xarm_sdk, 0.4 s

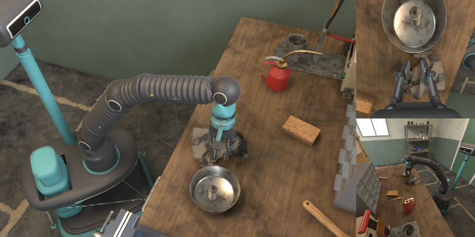R 428 -458 896, -11 -17 -98, -82 57 -1, 28. Camera 135 -962 1804, 19 59 -78, 93 -37 -5
arm.set_servo_cartesian([427.5, -458.3, 896.3, -179.3, -11.8, -125.2])
arm.set_gripper_position(248)

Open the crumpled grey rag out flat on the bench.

arm.set_servo_cartesian([423.6, -464.0, 864.3, -180.0, -8.7, -117.9])
arm.set_gripper_position(266)
